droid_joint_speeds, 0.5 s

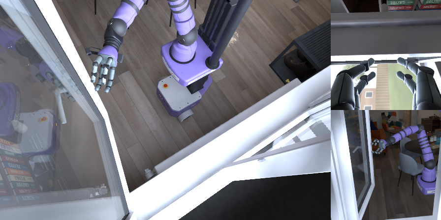R joints 72 25 90 109 -81 -28 -128, 610 178 1348, 66 75 0, 0 0 -100, 50, tips 18 -33 146, 18 33 146, -18 33 147, -18 -33 146. Torso joints 530. Camera 653 566 2098, -24 -24 -94, -85 53 8

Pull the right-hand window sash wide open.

[0.67, -0.08, 0.59, 0.30, 0.15, -0.07, -0.06, 0.24, 0.000, -0.051, -0.001, 0.000, 0.052, 0.001, 0.000, 0.049, 0.000, 0.000, -0.051, 0.000, 0.000]
